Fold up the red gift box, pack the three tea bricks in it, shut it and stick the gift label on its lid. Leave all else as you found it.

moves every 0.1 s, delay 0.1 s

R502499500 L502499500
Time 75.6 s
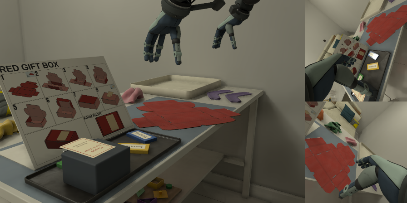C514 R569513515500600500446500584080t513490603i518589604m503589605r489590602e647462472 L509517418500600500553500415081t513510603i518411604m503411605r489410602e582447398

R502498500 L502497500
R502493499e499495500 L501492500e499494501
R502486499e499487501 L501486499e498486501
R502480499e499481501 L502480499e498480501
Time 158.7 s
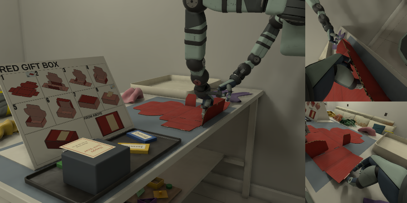C514 R594583597487583446406507533012t513522605i512556605m505537563r491534555e660483612 L559586533493600504447500415029t513489605i513432605m505464562r491466555e536475485

R490485484
R490488482i501510502 Lt506484498
R490492481i501512502
R491496481
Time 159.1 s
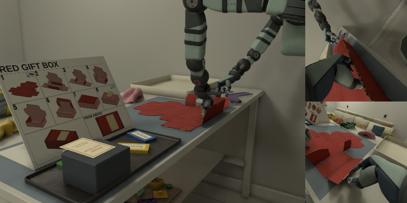C514 R591576594486583446406506533010t513522605i513553604m505537563r491534555e661479612 L559586533493600505447500415028t513489605i513433605m505464562r491466555e536475485

R494501485i501514503
Ri500515503
R505509500i499516503
R511513509i499517503
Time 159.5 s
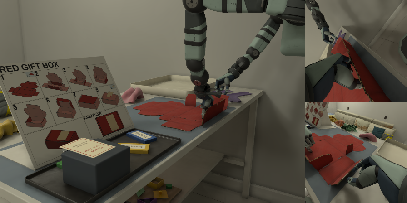C514 R589574591486582445406505532010t513522605i515553604m505537563r491534555e660478612 L559586532493600505448501415028t513488605i512432606m505464562r491466555e536475485

R513518515i499517502 Lt507486498
R511519516i499516501 Li501503500
R506512510i499512500 Lt506486498
Ri498499500
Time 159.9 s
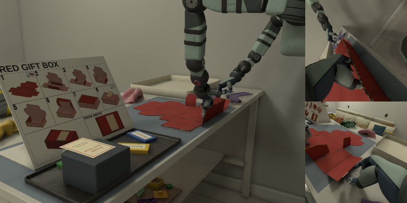C514 R594580598488582444405507532018t513522605i513569607m505537563r491534555e661481612 L559586533494600505447501415028t513488604i513432605m505464562r491466555e536475485

R500500501i499489499 Lt506487499
Ri500488499
Ri500491499 Li501504500
R499502500t500501500i500495499
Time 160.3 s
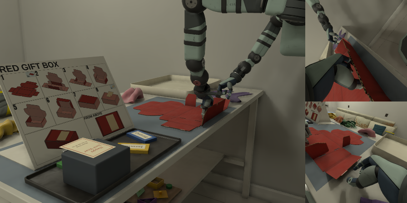C514 R595580598488582444405507531014t513522605i513560606m505537563r491534555e661482612 L559586533494600505447501415028t513488604i513432605m505464562r491466555e536475485

R500510500499500501500t500503499i500494499
R500517499498500501500t501509498i502490498m500500498r500500498
R497514494498500501500t500501500i500499500m499500500r501500500 Li500504500
R492507489498500501500t500497501i500504501m500500501r500500501
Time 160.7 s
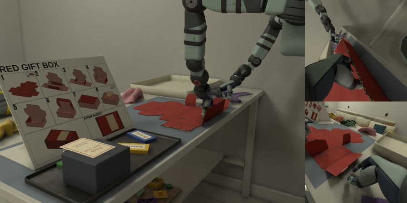C514 R595585598487581443405507531005t513526603i514551605m505537562r491534554e660485612 L559586533493600505448500415028t513489604i513432605m505464562r491466555e536475485

R490501487i499506501m500500501r500500501 Li500504500
R490496487500500500500 Lt506487499
R492491489502500499500e500494500
R493487490504500498500
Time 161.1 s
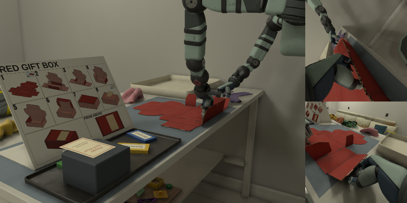C514 R591585593486580442405506531011t513522605i513556606m505537563r492534555e657487612 L559586533493600504447500415028t513489604i512432605m505464562r491466555e536475485

R493483490505500497500 Li501505501
R493482489507499495500
R493481489508499494500
R492480488508500494500
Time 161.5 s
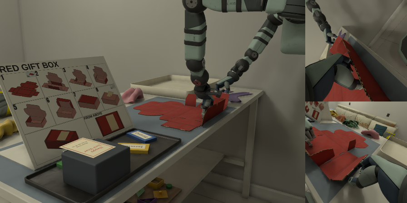C514 R589578589491586449406509532012t513522605i513557605m505537563r492534555e657480612 L559586533494600505447501415029t513489604i512433606m505464562r491466555e536475485

R491481487507500495500
R491483487506500496500 Li501503500
R491486487505500497500 Lt506486500
R491489487504500497500
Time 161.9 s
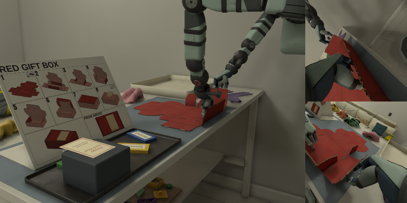C514 R585570584497591458406512533012t513522605i513557605m505537563r492534555e654471611 L559586533494600505447501415029t513489604i512433606m505464562r491466555e536475485

R494494492
R498500499
R508510512498500502500 Lt505487499
R516519524496500503500
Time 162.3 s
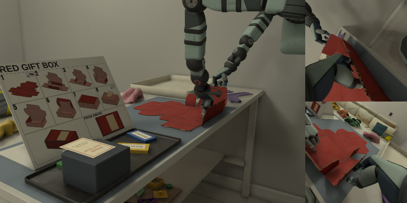C514 R584568582498592460407512533012t513522605i513556605m505537563r492534555e650468610 L559586533493600504447500415028t513489605i513433606m505464562r491466555e536474485

R520520530499499500500 Lt505488499
R518514530504499497500
R515504525508500495500 Lt505488499i501503500
R512494519511499494500e508488498
